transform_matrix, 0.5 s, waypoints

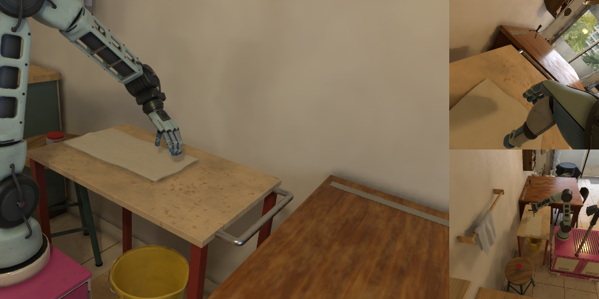R 697 -212 864, 1 0 -100, 0 -100 0, 72, tips 13 -3 105, 17 82 105, 4 81 105, -10 81 102, -24 85 87. Camera -99 -902 1304, 79 48 -38, 55 -83 10
matrix: 1.000 -0.002 0.005 0.697 -0.002 -1.000 0.001 -0.212 0.005 -0.001 -1.000 0.864; gripper: 0.072; thumb: 0.013 -0.003 0.105; index: 0.017 0.082 0.105; middle: 0.004 0.081 0.105; ring: -0.010 0.081 0.102; little: -0.024 0.085 0.087

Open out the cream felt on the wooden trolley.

matrix: 1.000 -0.002 0.005 0.697 -0.002 -1.000 0.002 -0.212 0.005 -0.002 -1.000 0.850; gripper: 0.060; thumb: 0.013 0.005 0.104; index: 0.017 0.071 0.106; middle: 0.004 0.075 0.105; ring: -0.010 0.074 0.102; little: -0.024 0.081 0.090
